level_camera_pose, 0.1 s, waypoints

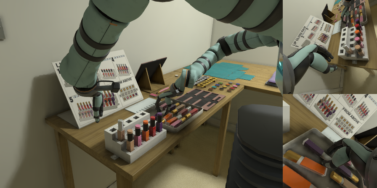R 98 442 890, -10 99 -12, -73 0 68, 32, tips 13 17 104, 18 62 105, 4 62 105. L -131 292 557, 0 100 0, 6 0 -100, 21, tips 13 -22 104, 18 -56 105, 4 -56 105. Base. Camera 466, 0 37 93, 100 0 0
R525610472490599488427500568032t500500500i500500500m500500500 L467573389500600500506500400021t500500500i500500500m500500500 B500500500

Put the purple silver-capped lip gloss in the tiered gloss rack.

R525611473490599489427500568024t500505500i500497500m500496500 B500501500
